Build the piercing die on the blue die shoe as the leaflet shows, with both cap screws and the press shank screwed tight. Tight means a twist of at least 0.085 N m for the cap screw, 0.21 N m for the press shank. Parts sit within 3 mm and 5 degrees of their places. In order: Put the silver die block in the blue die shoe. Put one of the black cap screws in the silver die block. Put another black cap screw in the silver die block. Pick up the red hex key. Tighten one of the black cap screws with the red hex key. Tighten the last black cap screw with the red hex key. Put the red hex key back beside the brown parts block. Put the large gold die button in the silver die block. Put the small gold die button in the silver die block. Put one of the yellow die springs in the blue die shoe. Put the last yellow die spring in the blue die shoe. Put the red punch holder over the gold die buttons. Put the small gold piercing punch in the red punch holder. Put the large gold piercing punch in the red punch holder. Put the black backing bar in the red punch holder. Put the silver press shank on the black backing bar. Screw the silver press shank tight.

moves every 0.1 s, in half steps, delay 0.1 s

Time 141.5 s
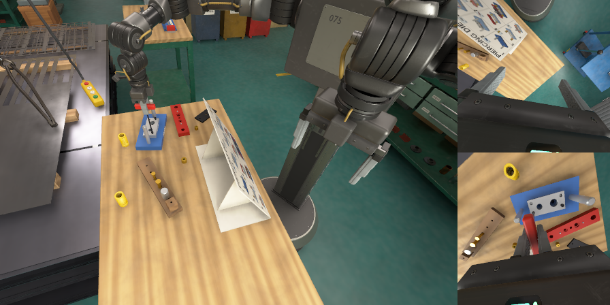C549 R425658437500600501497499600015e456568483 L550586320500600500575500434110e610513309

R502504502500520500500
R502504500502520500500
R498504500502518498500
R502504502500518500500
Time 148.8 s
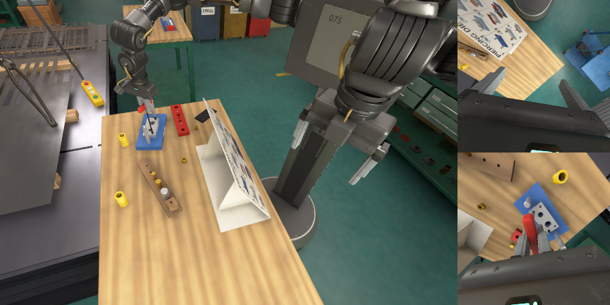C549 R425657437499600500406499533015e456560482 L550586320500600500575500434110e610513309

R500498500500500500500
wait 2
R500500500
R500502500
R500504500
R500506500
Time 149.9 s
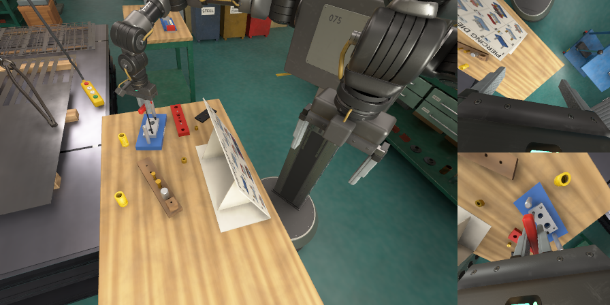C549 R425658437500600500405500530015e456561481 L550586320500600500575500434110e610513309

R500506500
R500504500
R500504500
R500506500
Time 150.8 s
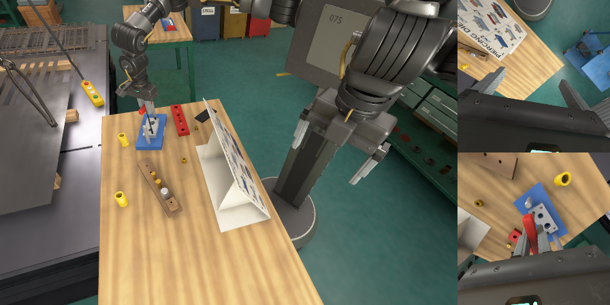C549 R425659437499600501405499530015e456561481 L550586320500600500575500434110e610513309

hold
hold
hold
R498500500
R498498500
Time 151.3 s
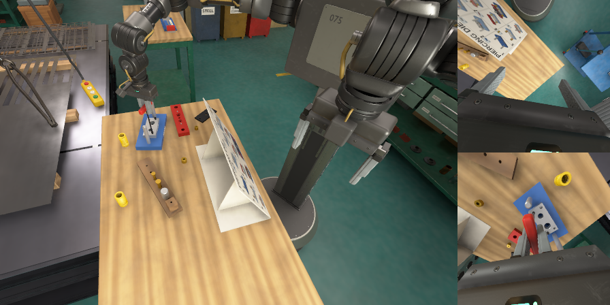C549 R425659437499600501405499530015e456561481 L550586320500600500575500434110e610513309

R498496500
R500492500
R500490500
R500492500
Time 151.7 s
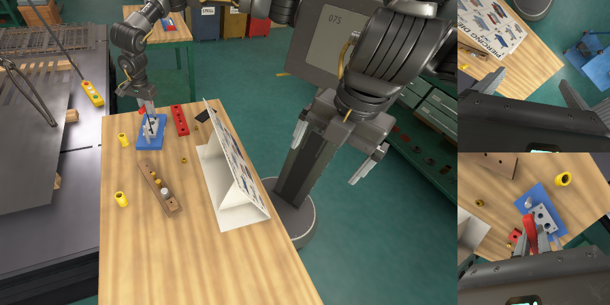C549 R425658437500600500405500530015e456561481 L550586320500600500575500434110e610513309

hold
hold
hold
hold
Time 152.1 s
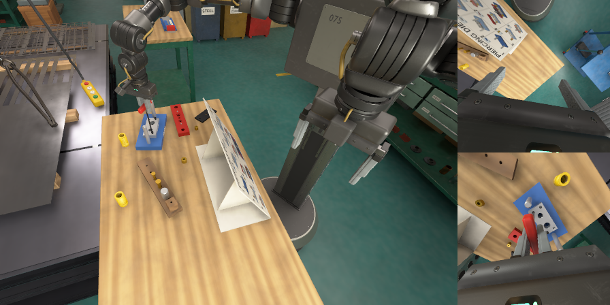C549 R425657437499600500405499530015e456561482 L550586320500600500575500434110e610513309

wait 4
R500500500
R500502500
R500504500
R502504500
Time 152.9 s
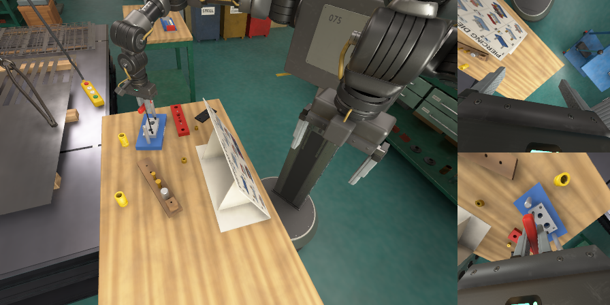C549 R424657437499600500405499530015e456561482 L550586320500600500575500434110e610513309

R502504500
R500506500
hold
R500504500
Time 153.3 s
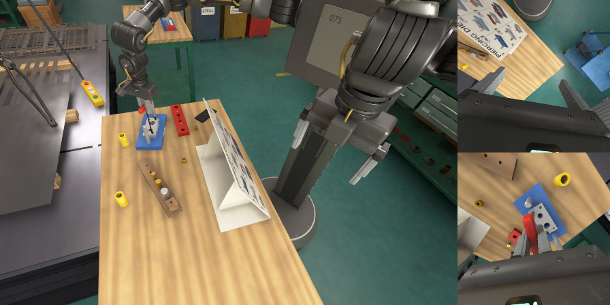C549 R425658437499600501405499530015e456561481 L550586320500600500575500434110e610513309

hold
hold
R500506502
hold
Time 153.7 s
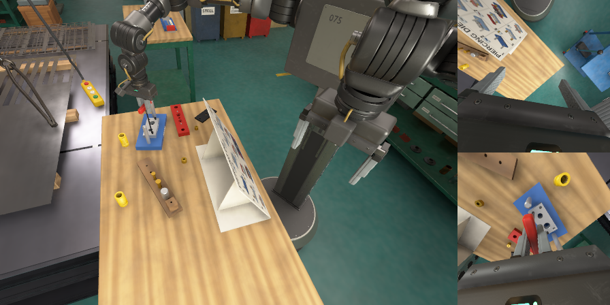C549 R425658437499600501405499530015e456561481 L550586320500600500575500434110e610513309

R500504500
R500504500
hold
hold
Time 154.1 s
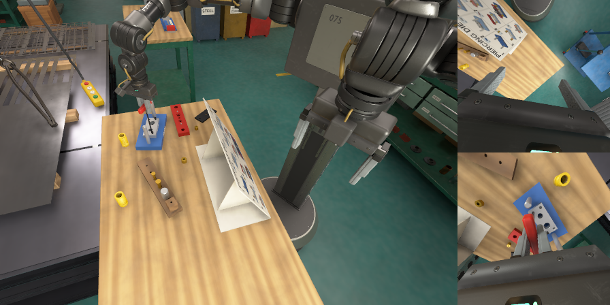C549 R424658437499600501405499530015e456561481 L550586320500600500575500434110e610513309

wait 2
R500498500
R500496500
R500494500
R500492500
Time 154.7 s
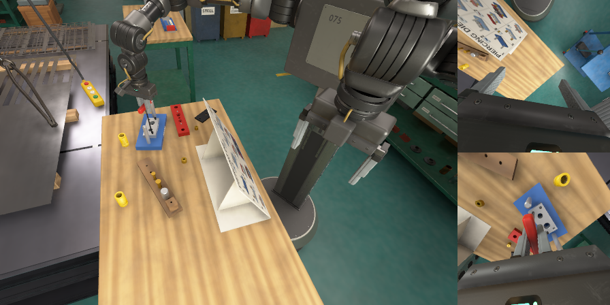C549 R424657437499600500405499530015e456561482 L550586320500600500575500434110e610513309

hold
hold
R500498500
hold
R500498500500514500500
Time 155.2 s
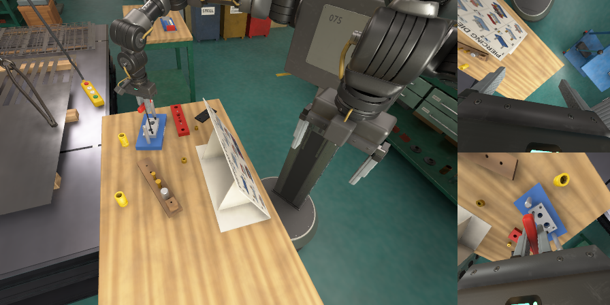C549 R424656437499600500405499530015e456560482 L550586320500600500575500434110e610513309

R502500500500540500500
R502500502500564500500
R502500502500576500500
R500500502500564500500
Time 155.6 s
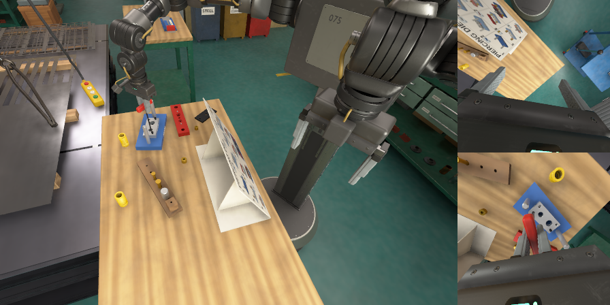C549 R424656437500600500414499551015e456561482 L550586320500600500575500434110e610513309

R500500500500538500500
hold
hold
hold
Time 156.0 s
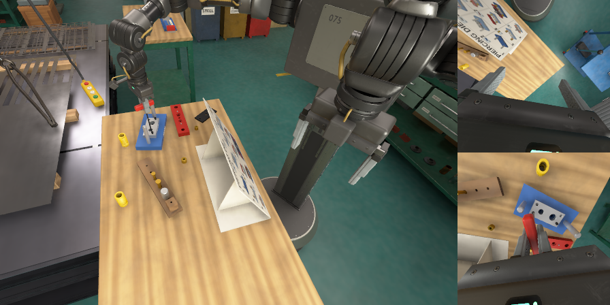C549 R424656437500600500433500574015e456562482 L550586320500600500575500434110e610513309

hold
hold
hold
R502500500
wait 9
R502498502
hold
hold
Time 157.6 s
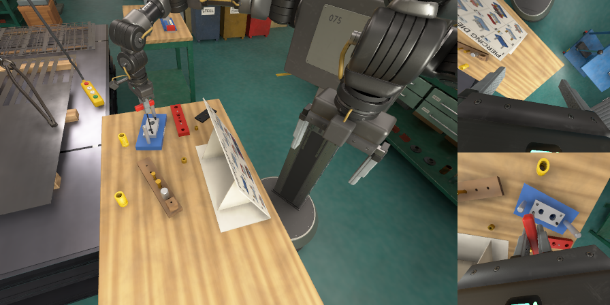C549 R425657437500600500432499574015e456562483 L550586320500600500575500434110e610513309

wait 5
R500500500
R500502500
R500504500
R502506500
hold
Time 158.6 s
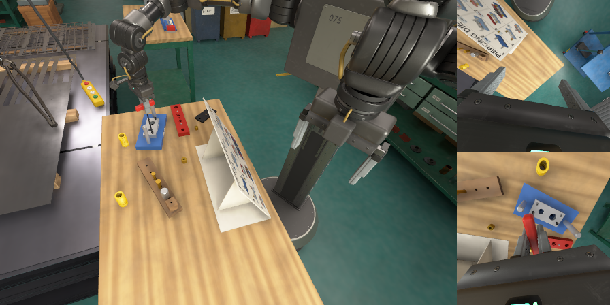C549 R425657437500600500432499574015e456563483 L550586320500600500575500434110e610513309

R500504500
R500504500
R500506500
hold
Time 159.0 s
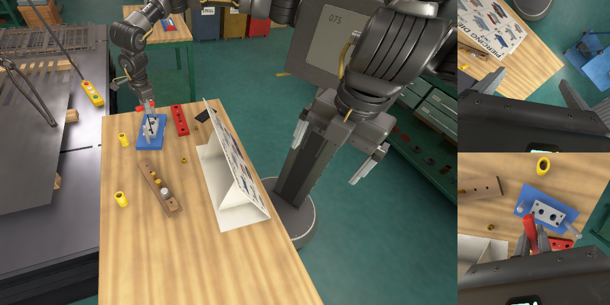C549 R425658437500600500432500574015e456563482 L550586320500600500575500434110e610513309

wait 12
R500502500
R500500500
R498498500
hold
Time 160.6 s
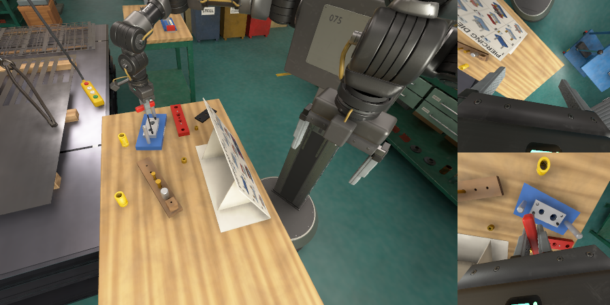C549 R425658437500600500432500574015e456563482 L550586320500600500575500434110e610513309

R496498501
hold
hold
R500500500
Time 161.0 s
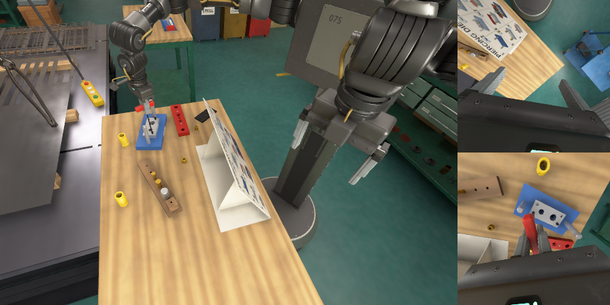C549 R424658437500600500432500574015e456563482 L550586320500600500575500434110e610513309

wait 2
R500502500
hold
R500504500
R502504500500504502500
R500504500500512502500
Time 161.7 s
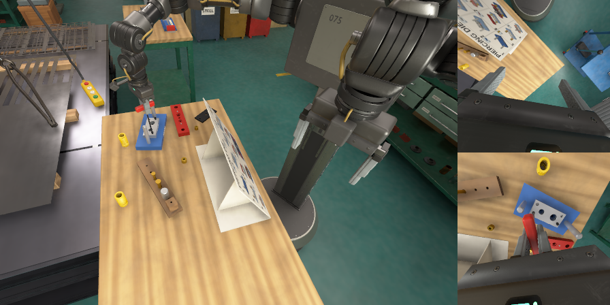C549 R425658437500600500433500574015e456563482 L550586320500600500575500434110e610513309

R500502500500518502500
R498504500500520500500
R498504500500520500500
R500504500500522500500
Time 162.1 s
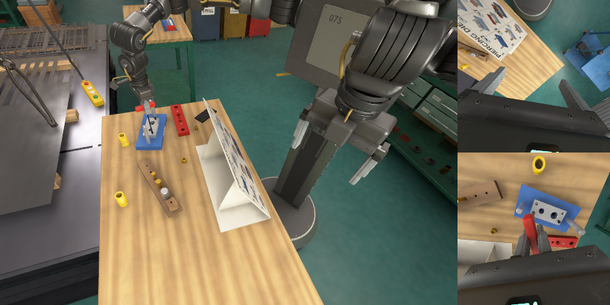C549 R425658437500600501441500581015e456564482 L550586320500600500575500434110e610513309

R502504502500522502500
R500504502500522500500
R500506502500520500500
R502504502500520500500
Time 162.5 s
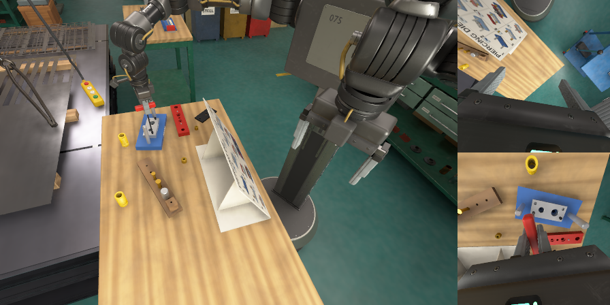C549 R425658437500600500453500589015e456564483 L550586320500600500575500434110e610513309

R500504502500520500500
R502504502500522500500
R498504500502518498500
hold
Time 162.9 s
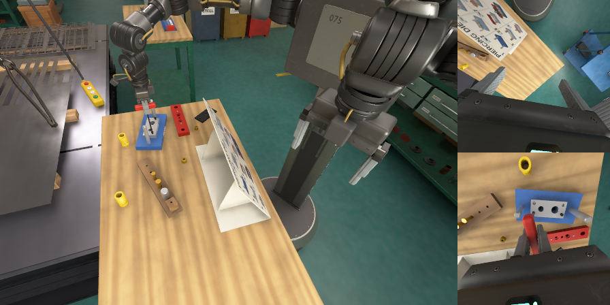C549 R425658437499600500466499594015e456565483 L550586320500600500575500434110e610513309

R500502500
hold
R500500502
R498500502
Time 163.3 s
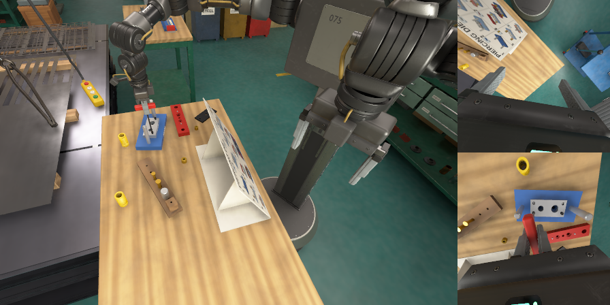C549 R425658437500600501468499595015e456565482 L550586320500600500575500434110e610513309

hold
R496500503
R499498504500500502500
R500498502
